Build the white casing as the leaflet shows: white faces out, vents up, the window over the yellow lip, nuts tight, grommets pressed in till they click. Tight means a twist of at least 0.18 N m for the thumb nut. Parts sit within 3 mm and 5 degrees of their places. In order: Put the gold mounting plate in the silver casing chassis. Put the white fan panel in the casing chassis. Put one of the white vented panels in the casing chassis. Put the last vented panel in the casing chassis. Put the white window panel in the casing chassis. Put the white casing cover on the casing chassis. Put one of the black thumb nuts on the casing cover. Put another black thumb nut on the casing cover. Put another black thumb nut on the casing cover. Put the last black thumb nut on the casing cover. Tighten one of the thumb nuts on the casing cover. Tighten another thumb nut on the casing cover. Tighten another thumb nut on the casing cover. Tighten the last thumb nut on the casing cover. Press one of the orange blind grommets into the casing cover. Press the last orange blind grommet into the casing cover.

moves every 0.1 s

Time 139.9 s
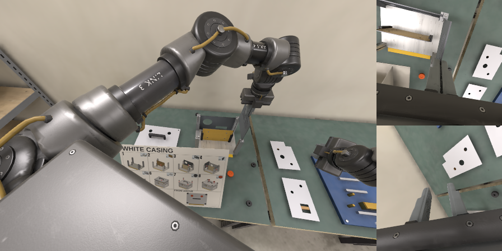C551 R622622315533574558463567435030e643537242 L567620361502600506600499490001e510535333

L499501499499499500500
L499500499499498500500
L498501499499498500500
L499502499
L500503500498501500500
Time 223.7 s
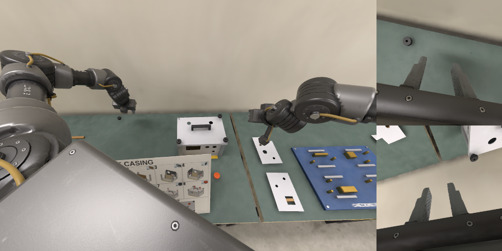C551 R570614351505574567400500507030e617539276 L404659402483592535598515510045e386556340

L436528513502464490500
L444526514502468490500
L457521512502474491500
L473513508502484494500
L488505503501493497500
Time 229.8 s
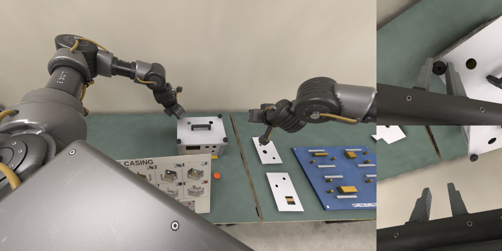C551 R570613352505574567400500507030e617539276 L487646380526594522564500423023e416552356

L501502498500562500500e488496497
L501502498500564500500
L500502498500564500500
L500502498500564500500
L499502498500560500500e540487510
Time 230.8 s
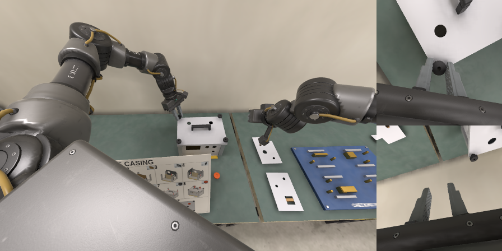C551 R570614352505574567400500507030e617539276 L487646378527594479439500421023e427546359

R490510498493498502500
R478520494485497504503
R464532491476497506500
R456537488469498506500
R456538486466500503500
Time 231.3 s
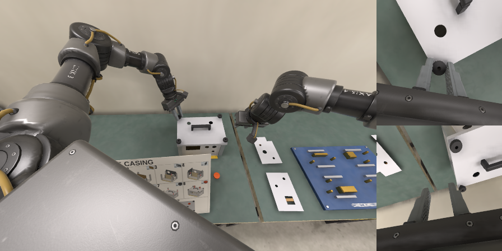C551 R555627347496593536400494505033e605543284 L487646378527594479439500421023e426546359

R462533486466503500500
R472525488472506498500
R481516491479506497500
R490508495488504498500
hold
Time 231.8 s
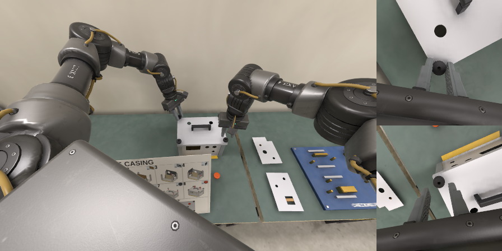C551 R544636342500600500401500513033e577549295 L487646378527594479439500421023e427546359

hold
hold
hold
hold
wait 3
L500500501500500500500
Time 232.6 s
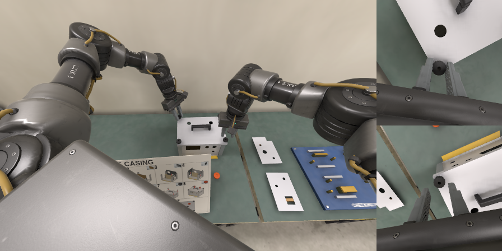C551 R544636342500600500401500513033e577549295 L487646378527594479439500421023e426546359

hold
hold
R500500501
L500500501500500500510
L500500501500500500509
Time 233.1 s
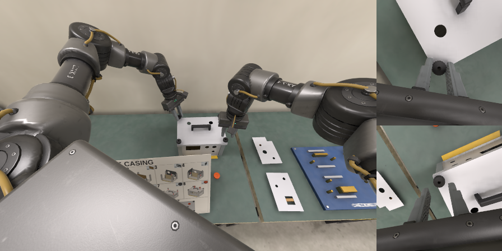C551 R544636343500600500401500513033e577549295 L487646378527594479439501421031e426546359

hold
hold
R501503499500491500500 L500501499498491503500
R501509499500469500500 L500502499496471511500
R500515500500449500500 L500502500495453517500
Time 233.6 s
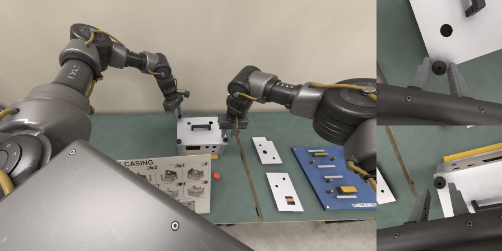C551 R544638342500600500401500486033e577549295 L487647378523596482461493408032e427547359

R500518500500440500500 L500502501496445519500
R500519500500438500500e493497502 L499501501497443517500
R500518500500438500500e493498502 L499501500499441516500
R500515500500438501500e497504502 L499501500501440514500
R500508500500438501500e500507500 L499501500503441513500
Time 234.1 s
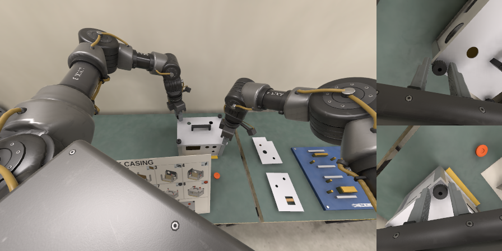C551 R544647342500600499465499406033e573549296 L486647379507600495559492420032e432550359

R501503500501438500500e502503499 L500500500504441511500
R500500500501437500500e500498500 L501500500502441507500
R501500499501438500500e500498500 L499500500500440502500
R499499500500438500500e500500500 L499500500500441500500
R499500500500438500500e500502500 L499500500500440500500
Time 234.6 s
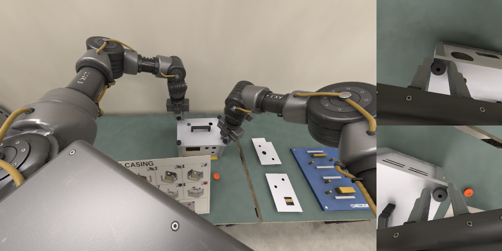C551 R544649343500600500567500426033e573550296 L486649379500600500599500510032e434553360

R499501499500438500500e500501500 L499502499500441501500
R501498501501438500500e501498500 L501498501500441500500e498502500
R501501499501437500500e501500500 L501500499500440500500e500499501
R500500499500438500500e499500500 L500499499500441500500
R500499500500438500500e499500500 L500499499500441500500e500499500
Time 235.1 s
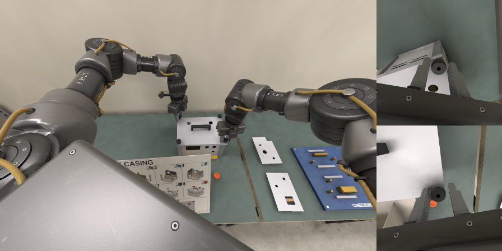C551 R544647343500600500597500524033e573549296 L486647379500600500542500591032e433555360

R500500500500438500500e499500500 L499500500499440500500e501499501
R500500500500438500500e500501500 L500500500500441500500
R500500500500438500500e500500500 L501501500500441500500e501500499
R500500500500437500500e499500501 L501500499500440500500
R500500499501437500500e500499500 L500499500500440500500e499500501
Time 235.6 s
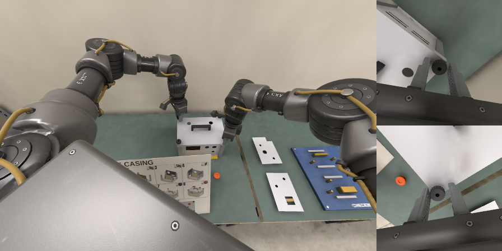C551 R544648343500600500534500594033e573549295 L486648379500600500452500588032e434555360

R500500499500438500500e501500500 L499500500499441500500e500498499
R500500500500447500481 L499500500500449500482
R500500500500469500500 L501500500500470500500
hold
hold
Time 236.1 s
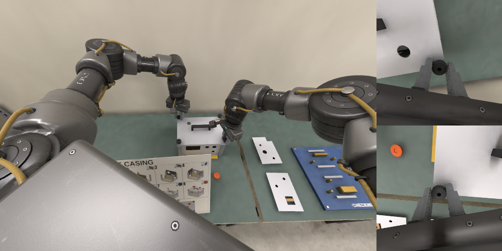C551 R544648342500600500465500594024e573548296 L486648379500600500408500538024e434556360

hold
hold
R500499501501510500500 L500499499500509500500
R500499501501532500500 L500499499500532500500
R500499501500553500500 L500499499500553500500e503489501
R500499502500564500500 L500499499500563500500
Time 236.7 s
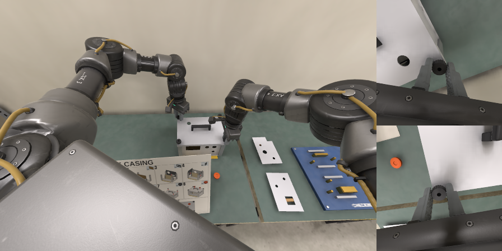C551 R544648342500600500502500600024e574551295 L486648379500600500429500570024e434554360

R500499502501566500500 L500499500500564500500
R500499502501566500500 L500499500500564500500
R500499502500566500500e502508498 L500499500500565500500e506487501
R500499502500565500500e500503499 L500499500500565500500
R500499502501566500500e501499500 L500499500500565500500
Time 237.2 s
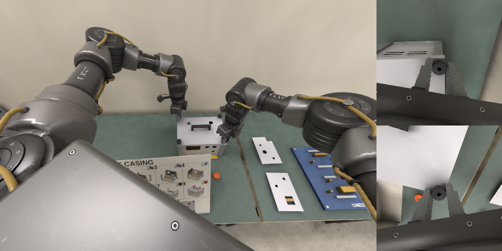C551 R544648342500600500585500552024e575557295 L486648379500600500521500598024e436549360

R500499502500566500500e500499499 L500499501500565500500
R501499502500566500500e500500500 L500499501500564500500
R501499502500566500500e500500500 L500499501500564500500e500495500
R501499502500566500500e500498500 L500499501500565500500
R501499502500566500500e500498500 L500499501500565499500e498500500
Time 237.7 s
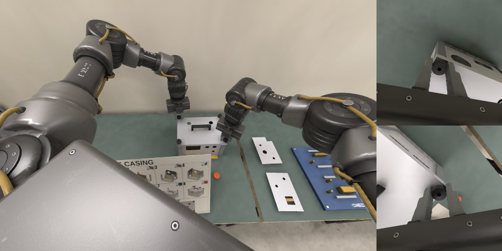C551 R544648342500600500577500437024e575557295 L486648379500600500599500512024e438545360

R501499502500566500500e500500500 L500499501500564499500
R502499502500566500500e500501500 L501499501500564500500e499501499
R502499501500565500500e501500501 L501499501500564500500
R502499501500565500500e500498500 L501499501500564499500e498500499
R502499501500566500500e499497500 L501499501500565499500e500500499
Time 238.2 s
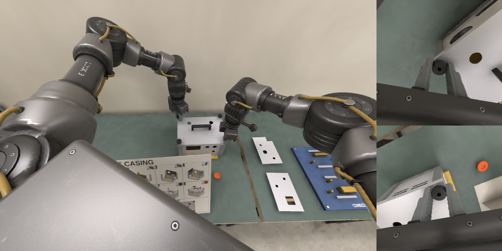C551 R544648342500600500478500403024e576556295 L486648379500600500555500416024e439544360

R502499501500567500500e499497499 L501499501500565499500e499501499
R502499500500565500500e500500500 L501499501500564499500e498500499
R502499500500565500500e500501500 L502499500500564500500e500500499
R501499500500565500500e500499499 L502499500500564500500e500500500
R501499500500566500500 L502499500500565499500
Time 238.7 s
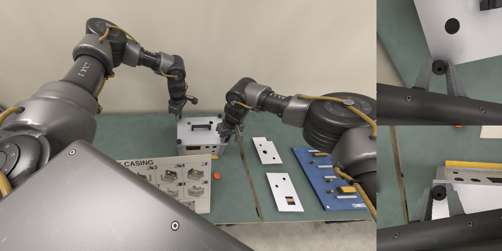C551 R544648342500600500402500479024e576556295 L486648379500600500448500414024e438544360

R501499500500556500510 L501499500500556500510
R501498500500532501508 L501499500500532500508
R500499500500512500500
R500500499
R499500499500490500500 L499500499500491500500
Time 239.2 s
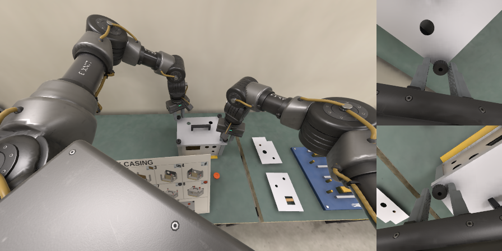C551 R544648343500600500405500531032e575559295 L486647379500600500413500451032e439543360

R500499500500467500500e500490500 L499500499500468500500
R500500500500447500500 L500500499500447500500
R500500500500437500500 L501500500500437500500
R500500499500436500500e497484501 L500499500500436500500
R500499500500435500500 L500500500500435500500
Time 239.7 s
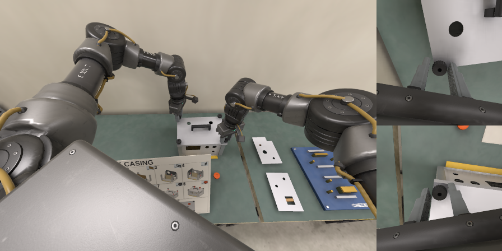C551 R544648343500600500414500450032e575553295 L486648379500600500478500403032e437547360

R500499500500435500500 L500500500500435500500
R500500500500436500500e497492501 L500500500500436500500
R500500499500436500500e500497501 L500500500500436500500e497508501
R500500499500436500500e501499501 L500500500500436500500
R500499500500435500500e500500501 L500500499500435500500
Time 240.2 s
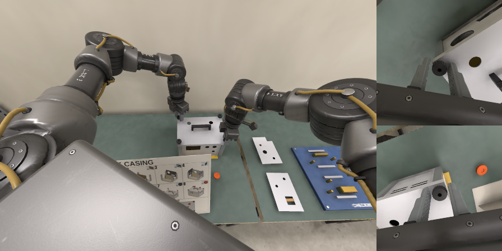C551 R544647342500600500508500400032e573549295 L486647379500600500578500437032e435552360

R500500500500435500500e500501501 L500499499500435500500
R500500500500435500500e500502500 L500499500500435500500
R500500500501436500500e501500500 L500500500500436500500e499502501
R500499500501436500500e501498499 L501500500500436500500
R500500500500436500500e500500500 L501500499500436500500e501499499
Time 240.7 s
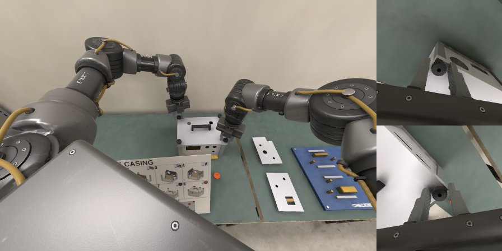C551 R544647342500600500593500464032e574549295 L486648379500600500590500543032e434555360

R501500500500445500500 L500500499500445500500e500498500
R500500500500468500500e500499501 L500500500500468500500
L500499500
hold
hold
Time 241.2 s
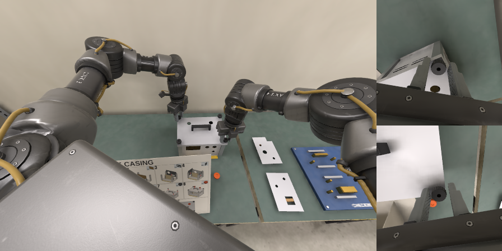C551 R544647343500600500599500514032e573549295 L486647379500600500558500582032e434555360

hold
R500500499
R500500499500492500500 L500500500500492500500
R500500499500473500500e502501501 L500500500500473500500
R500500500500455500500e501502500 L500500499499455500500e501501500
R500500500500447500500e501502501 L500500499499446500500
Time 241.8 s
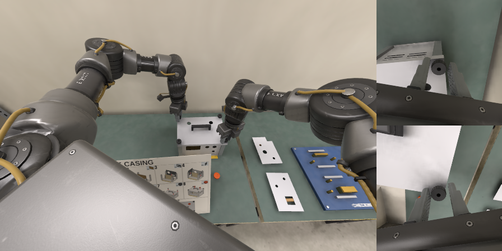C551 R544647342500600500589500545032e573549295 L486647379500600500528500596032e433555360

R500499500500445500500e499500500 L500500500500445500500e499501500
R500500500500445500500e500500500 L500500500500445500500e500498499
R500500500500445500500e500500501 L500500500500445500500
R500500500500446500500e500500501 L500499500500446500500
R500499500500446500500e500498500 L500500499500445500500e500499499
